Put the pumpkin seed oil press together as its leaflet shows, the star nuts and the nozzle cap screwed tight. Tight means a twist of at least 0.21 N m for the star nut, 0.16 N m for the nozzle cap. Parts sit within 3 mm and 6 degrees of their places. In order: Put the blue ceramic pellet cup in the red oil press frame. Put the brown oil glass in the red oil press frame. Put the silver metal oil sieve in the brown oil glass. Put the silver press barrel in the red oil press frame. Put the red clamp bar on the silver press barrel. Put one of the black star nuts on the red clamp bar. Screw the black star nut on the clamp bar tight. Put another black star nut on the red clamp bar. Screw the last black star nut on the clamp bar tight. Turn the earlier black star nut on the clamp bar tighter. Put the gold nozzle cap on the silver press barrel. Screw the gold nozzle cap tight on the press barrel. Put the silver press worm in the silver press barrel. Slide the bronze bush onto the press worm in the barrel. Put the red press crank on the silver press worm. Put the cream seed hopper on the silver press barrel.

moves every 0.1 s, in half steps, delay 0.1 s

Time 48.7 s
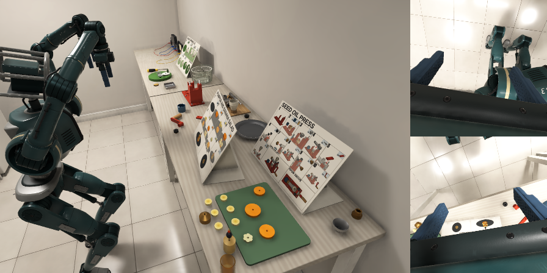C533 R388595517500600500479500598110e372575453 L342596589500600500521500402110e276577592

hold
B503501501
B510504502
B520509503
B530513505
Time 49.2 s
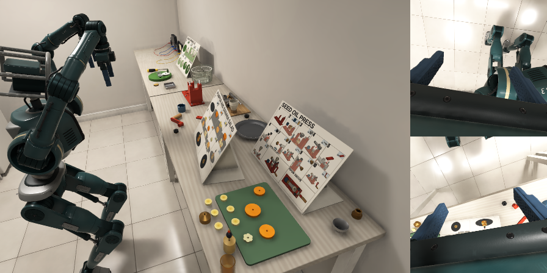C533 R390594519500600500478500598110e374575454 L344596590500600500522500402110e277577593

B539517507
B546520509
B552523510
B556525511
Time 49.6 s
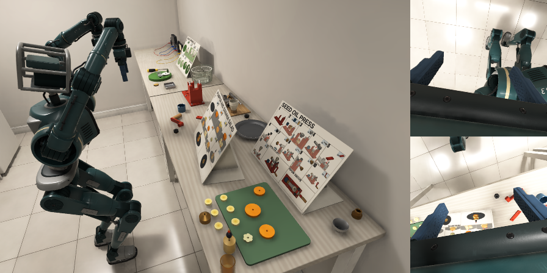C533 R406595533500600500476500597110e389575466 L358596603500600500524500403110e290577603

B559526511
B559526511
B558526511
B556525510
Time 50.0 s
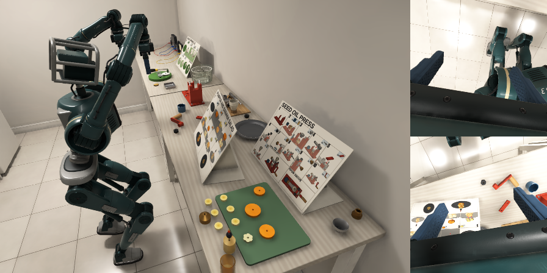C533 R428595554500600500473500596110e413575486 L377596622500600500527500404110e309577619

B552522509
B547520509
B540518508
B531514506
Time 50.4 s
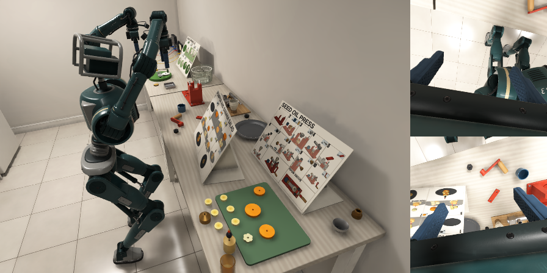C533 R444595570500600500470500595110e434575505 L392596637500600500530500405110e326577634

B522510504
B512505502
hold
hold
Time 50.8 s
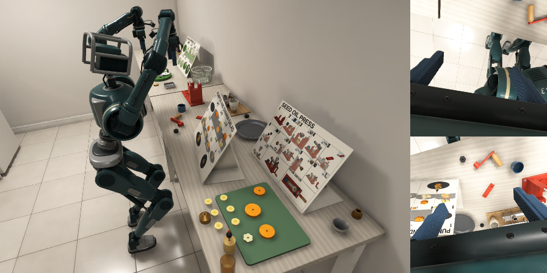C533 R453595579500600500469500595110e443575513 L400596646500600500531500405110e333577641

hold
hold
hold
hold
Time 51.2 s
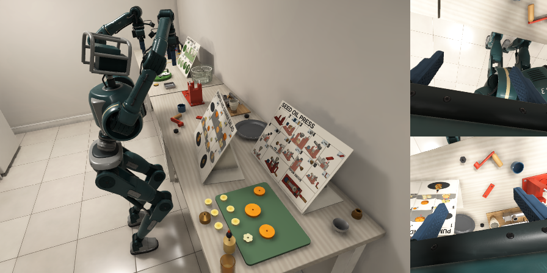C533 R452595579500600500469500595110e443575513 L399596645500600500531500405110e333577641

hold
L513514498e508506514
L528530494500500500495e515512531
L541546492e527520547
L550556490e538524554
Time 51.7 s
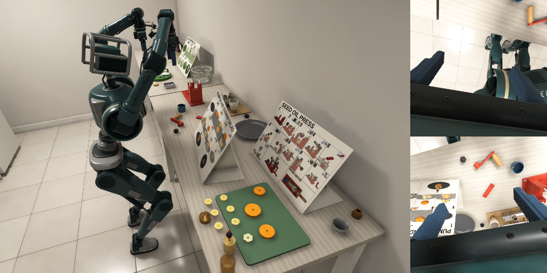C533 R452595579500600500469500595110e443575513 L401598645500600500531500405108e335578644

L554562492
L554564492500500500494
L556566488
L558566487e547508527
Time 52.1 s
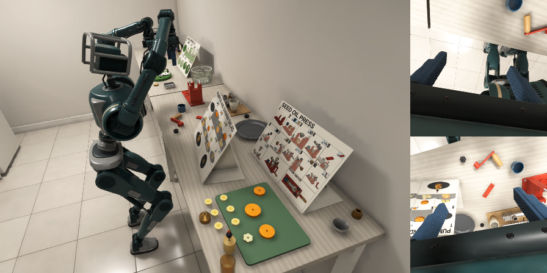C533 R452595579500600500469500595110e443575513 L414612643499600501531501405099e343581652

L556564488
L554562489499500498494e549506519
L556562488e555512524
L556564488e560516523
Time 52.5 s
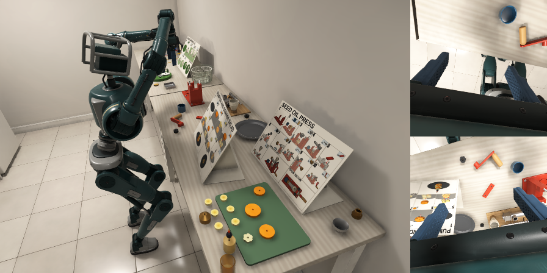C533 R452595579500600500469500595110e443575513 L426627640499600500531501405093e354581657

L554564489
L552562489499500498493e558516514
L545564484
L540570480499500498496e551512505
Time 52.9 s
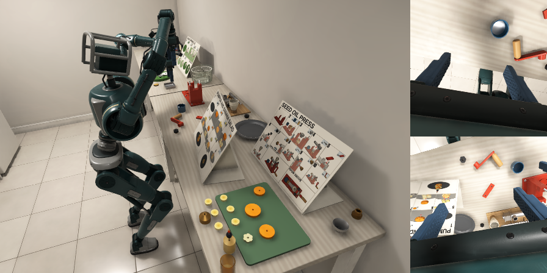C533 R452595579500600500469500595110e443575513 L438641637499600500531500405086e367584661

L532572473e551522512
L527572473
L520560480e540522507
L515542486e531526512
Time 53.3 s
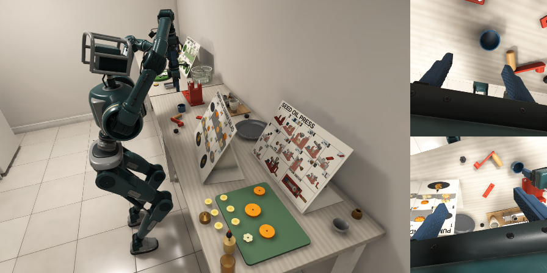C533 R452595579500600500469500595110e443575513 L445655632500600500531500405082e379588662

L508522494
L502506499500500500503
hold
L500498500500500500495
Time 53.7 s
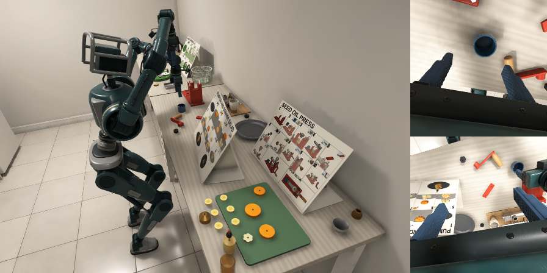C533 R452595579500600500469500595110e443575513 L448663630500600500531500405082e383591664

hold
hold
L502516496
L507534492500500500493
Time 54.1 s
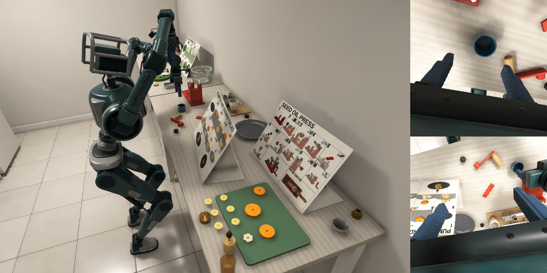C533 R452595579500600500469500595110e443575513 L448663630500600500531500405080e383591664

L507552490
L509566488e531520502
L506572491e532538513
L505568494
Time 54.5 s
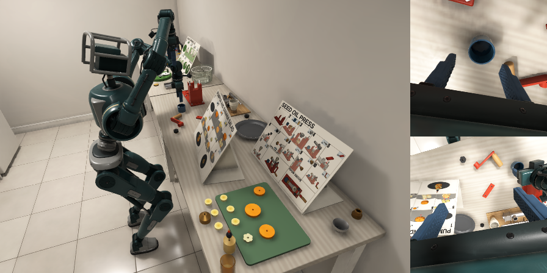C533 R452595579500600500469500595110e443575513 L450674628499600500531500405073e388594664

L502556496e522526506
L499540498502500499503
L500520500
L502504499500500500497
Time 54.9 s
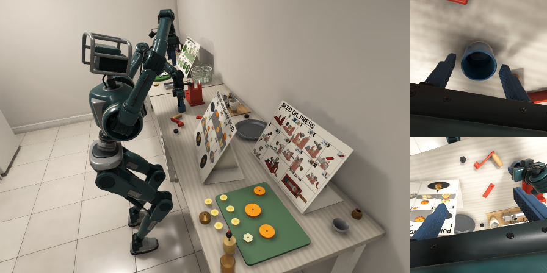C533 R452595579500600500469500595110e443575513 L450687627500600500531501405076e394600665

L500500500
hold
hold
hold
L500500500499500498495
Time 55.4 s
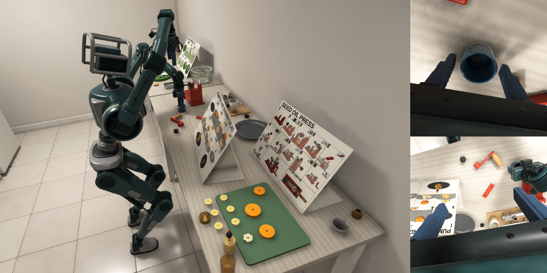C533 R452595579500600500469500595110e443575513 L450687627500600500531501405073e394600665

hold
L500500500500500500495
hold
L500500500500500500495
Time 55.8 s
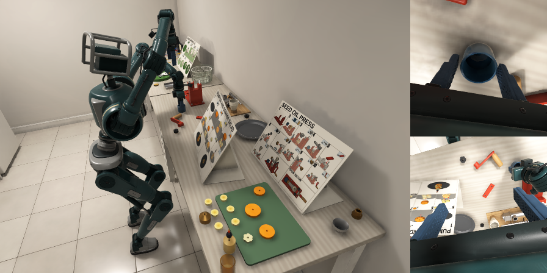C533 R452595579500600500469500595110e443575513 L450687627500600500531500405063e394600665

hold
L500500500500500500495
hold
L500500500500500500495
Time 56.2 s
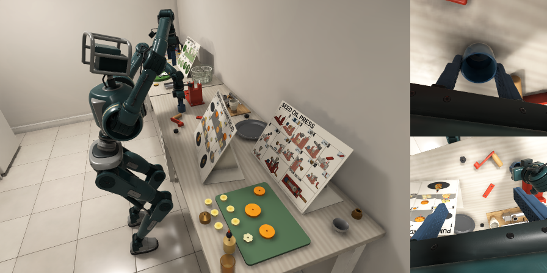C533 R452595579500600500469500595110e443575513 L450687627500600500531500405054e394600665

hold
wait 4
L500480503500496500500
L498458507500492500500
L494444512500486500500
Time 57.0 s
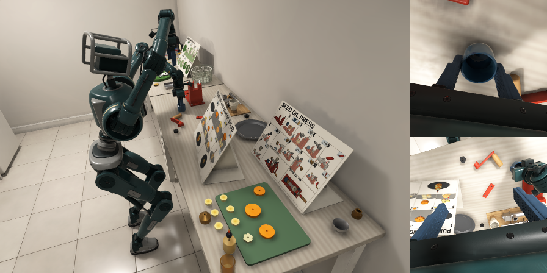C533 R452595579500600500469500595110e443575513 L450684627500600500533500406053e393600665

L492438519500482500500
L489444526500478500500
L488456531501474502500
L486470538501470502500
